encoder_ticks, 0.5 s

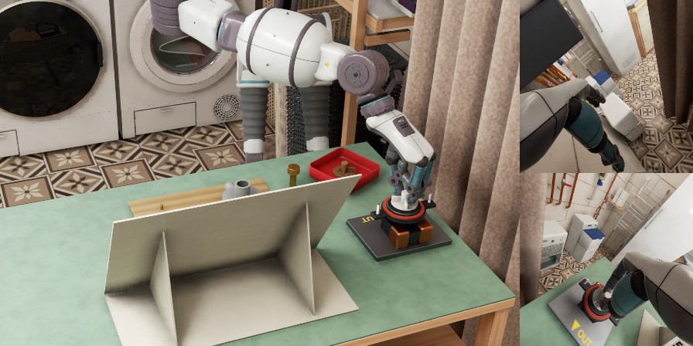R joints 94 18 -86 73 61 -51 27, 866 100 106, 2 0 -100, 83 56 2, 0, tips 22 44 152, 24 74 154, 9 55 79. L joints 34 46 37 87 49 -95 -27, 572 775 199, 0 0 -100, -100 0 0, 119, tips 21 13 152, 30 -130 154, 6 -130 154. Torso joints 515. Camera 2231 -368 1035, -84 11 -53, 12 99 2
3118,2251,1071,2877,2738,1468,2356,0,22,44,152,24,74,154,9,55,79,2440,2572,2467,3036,2604,967,1739,119,21,13,152,30,-130,154,6,-130,154,515

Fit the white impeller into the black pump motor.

3119,2249,1071,2877,2738,1466,2355,10,22,35,153,23,81,154,9,54,82,2440,2572,2467,3036,2604,967,1739,119,21,13,152,30,-130,154,6,-130,154,515
